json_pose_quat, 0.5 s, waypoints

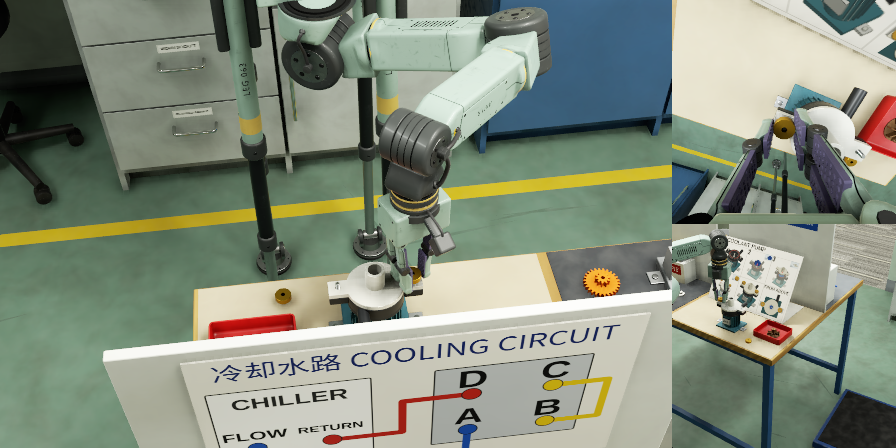R 704 54 121, 0 0 -100, 30 -95 0, 23. Camera 1504 -140 1115, -67 8 -73, 17 98 -5
{"arm": {"position": [0.704, 0.054, 0.121], "rotation": [0.000, -0.988, -0.153, -0.001], "gripper": 0.023}}

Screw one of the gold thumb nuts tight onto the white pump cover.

{"arm": {"position": [0.704, 0.054, 0.120], "rotation": [0.000, -0.927, 0.376, -0.001], "gripper": 0.014}}
